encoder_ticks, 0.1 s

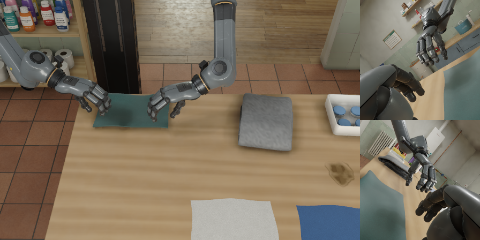R joints 49 35 -71 67 -42 27 94, 595 55 931, 13 40 -91, 29 86 42, 56, tips 17 11 123, 27 83 124, 6 83 124, -16 83 121. L joints 49 57 -81 51 -9 60 64, 624 260 934, 12 -40 -91, -28 86 -42, 56, tips 17 -11 123, 27 -83 125, 6 -83 124, -16 -83 121. Torso joints 759. Camera 1507 310 1803, -70 0 -71, 0 100 0
2602,2450,1241,2814,1573,2351,3121,56,17,11,123,27,83,124,6,83,124,-16,83,121,2608,2701,1130,2627,1948,2729,2781,56,17,-11,123,27,-83,125,6,-83,124,-16,-83,121,759

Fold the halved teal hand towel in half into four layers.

2678,2468,1146,2867,1526,2327,3230,57,17,10,123,27,84,124,6,84,124,-16,84,121,2662,2704,1083,2661,1879,2720,2836,57,17,-10,123,27,-84,125,6,-84,124,-16,-84,121,759
